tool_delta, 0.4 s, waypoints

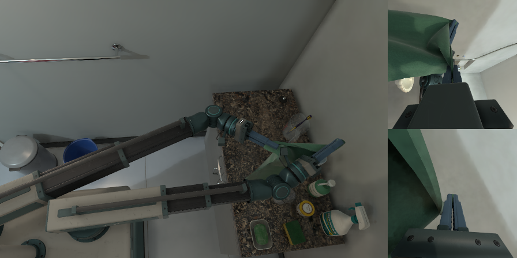R 512 687 306, 76 -39 52, -9 -86 -51, 3. L 316 723 300, 78 -24 -58, -8 -96 28, 3. Camera 2075, 7 90 44, 100 -7 0

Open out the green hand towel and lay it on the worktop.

R554352502552487514498 L587433404544532501497
